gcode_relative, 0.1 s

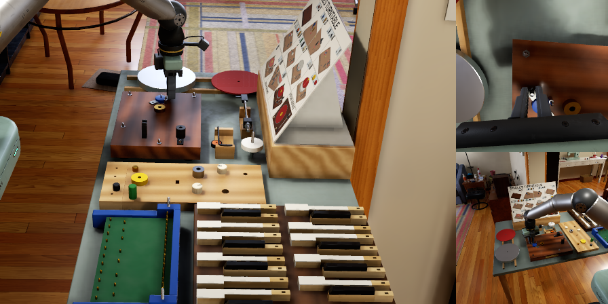R 487 455 824, 0 0 -100, 15 -99 0, 13. Base. Camera 542 -1275 1673, 5 86 -51, 100 -4 5

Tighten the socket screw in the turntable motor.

G91 G1 X0.2 Y-0.3 Z-0.1 A0.0 B0.0 C0.0 S22.0
